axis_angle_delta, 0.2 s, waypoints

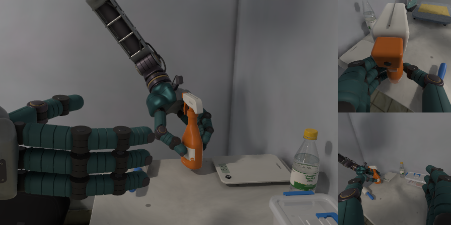R 646 -214 328, 85 53 -7, 52 -85 -10, 202, tips 0 -119 232, 37 116 235, 0 116 235, -37 116 235. L 875 212 88, 36 -73 -58, -90 -44 0, 44, tips 0 39 232, 37 -29 234, 0 -34 235, -37 -34 235. Camera 717 -768 553, 8 94 -34, 100 -9 0

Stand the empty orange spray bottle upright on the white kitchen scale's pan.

right position: 0.0 -0.1 0.0; rotation: 0.21 -0.91 -0.37 0.1
left position: 8.9 -1.8 3.0; rotation: 0.00 -0.01 1.00 23.6; gripper: 3.0; thumb: 0.0 -1.9 -0.5; index: 0.0 0.6 -0.2; middle: 0.0 1.3 -0.3; ring: 0.0 1.2 -0.4
